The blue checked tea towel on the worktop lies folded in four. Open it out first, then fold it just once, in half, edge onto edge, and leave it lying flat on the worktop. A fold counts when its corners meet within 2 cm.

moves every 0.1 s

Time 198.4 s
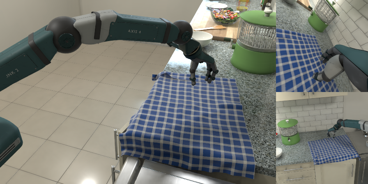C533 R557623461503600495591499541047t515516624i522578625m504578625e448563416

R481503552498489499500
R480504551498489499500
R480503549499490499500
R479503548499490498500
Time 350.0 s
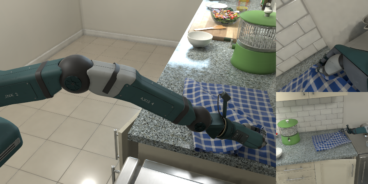C533 R596637402569539561560516422000t516535625i522549625m504547625e460579391

R517505504506502496500
R516507505506502496500
R512509504504501497500
R507512501502501499500
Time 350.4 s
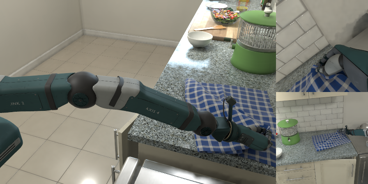C533 R602640404572532562559519422000t516535625i522549625m504547625e462592392

R503513499
R500511499
R499506500
R500501500
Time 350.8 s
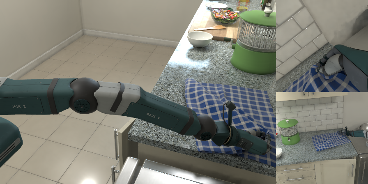C533 R602644404572531562559519422000t516535625i522549625m504547625e463596392

R500500500
R500500500500500501500
R500500500
hold
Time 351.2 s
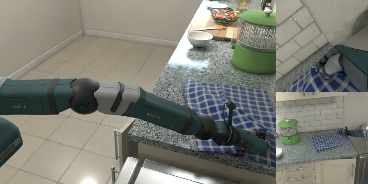C533 R602644404572532562559520422000t516535625i522549625m504547625e463597392

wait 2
R500498500t505543477i496474485m501486491
R500496500t502527488i498488494m500499497
R500494500t500494500i500519502m499524502
R500494500t499469500i500535502m500542501
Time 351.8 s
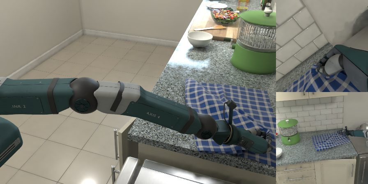C533 R602642404571532562559520422001t515537624i521552626m504554625e463596392

Rt500463500i500539500m501536500
R501497500t500472499i500527498m501520498
R501498500t500490499i500511498m500507499
R500495500
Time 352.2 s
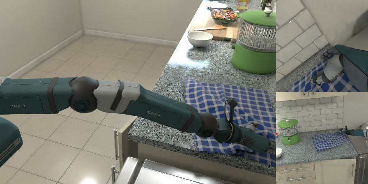C533 R603641404572532562559520422072t515502624i521590626m504589626e463596392

R497486499497499500500m500502500
R494474498493498500500
R490467500490496500500
R486467504488495500500
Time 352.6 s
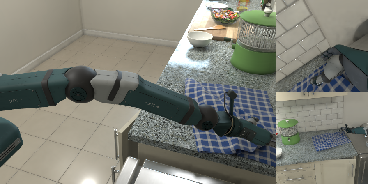C533 R600633403570537561561514422073t515502625i521591625m504591626e461585392

R482473509486493501500
R477481513484492502500
R474486516483491503500
R472487518483490503500
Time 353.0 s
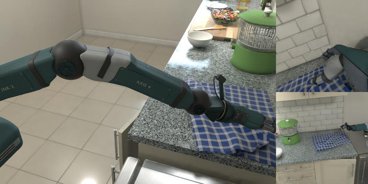C533 R591624407563551559569499428073t515502625i521591625m504591626e456568393

R471486518483490503500
R471487518483489503500
R472487519483489503500
R473488520483489503500
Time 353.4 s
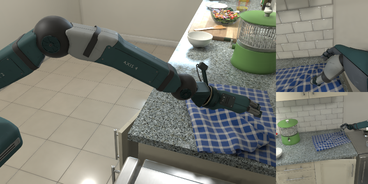C533 R579620413553567553579485441073t515502625i521591625m504591626e448555395

R473488521484488503500
R472490521484488502500
R471492521485488502500
R469495522485488502500
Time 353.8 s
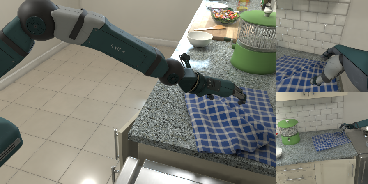C533 R567616421543579544588475459073t515502625i521591625m504591626e440545397

R469497522486488503500
R469499523487488503500
R467502524488488502500
R465504525488488502500
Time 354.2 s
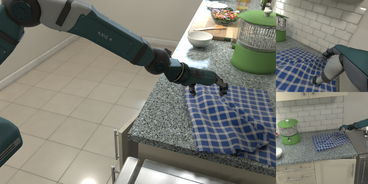C533 R554616429534587534594472479073t515502625i521591625m504591626e432538400

R465505525488488502500
R466504524488487502500
R467505523489488502500
R468506523489488501500
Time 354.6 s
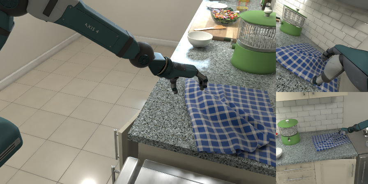C533 R540618438527593525596472501073t515502625i521591625m504591626e425533402

R469506523490487501500
R469505525489487501500
R469503525490487501500
R470503525490487501500
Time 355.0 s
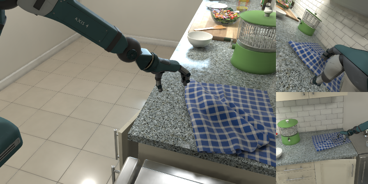C533 R527620446523596515594474522073t515502625i521591625m504591626e419530404

R474503522491488501500
R479504517493490500500
R487503510
R494501504499498500500
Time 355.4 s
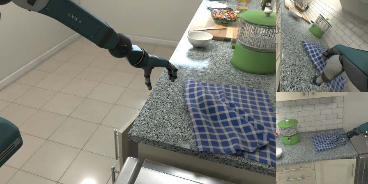C533 R519621453522597509590477537073t515502625i521591625m504591626e416528406

hold
R500500501500500501500
hold
hold
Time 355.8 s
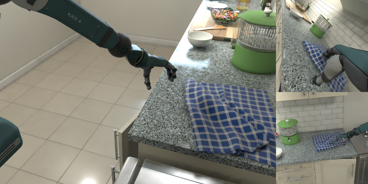C533 R518621453521597509590478537073t515502625i521591625m504591626e415528406

R514506498498500501500t500504500i500494500m500494500
R529511496496500502500t500510500i500488500m500488500
R544516494495501504500t500510500i500488500m500488500
R551516494494501504500t500510500i500488500m500488500
